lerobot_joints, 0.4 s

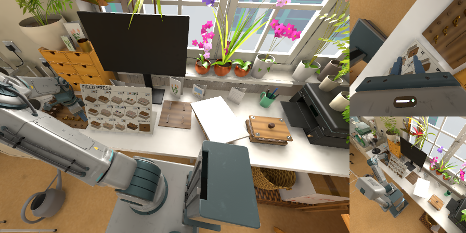R joints 3 46 -43 95 37 55 68, 521 -293 162, 0 0 -100, 79 -62 0, 30. Torso joints 505. Base. Head -80 53. Camera -64 77 773, 10 -60 -79, -99 -17 0
{"j1.pos": 3.2, "j2.pos": 46.1, "j3.pos": -43.2, "j4.pos": 94.6, "j5.pos": 37.0, "j6.pos": 54.8, "j7.pos": 68.2, "grip.pos": 28, "t1.pos": 505.0, "forward.pos": 0.0, "left.pos": 0.0, "turn_left.pos": 0.0, "pan.pos": -80.2, "tilt.pos": 52.7}

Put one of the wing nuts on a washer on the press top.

{"j1.pos": 11.7, "j2.pos": 63.7, "j3.pos": -39.6, "j4.pos": 66.5, "j5.pos": 39.9, "j6.pos": 62.5, "j7.pos": 78.1, "grip.pos": 28, "t1.pos": 504.9, "forward.pos": 0.0, "left.pos": 0.0, "turn_left.pos": 0.0, "pan.pos": -80.2, "tilt.pos": 52.7}
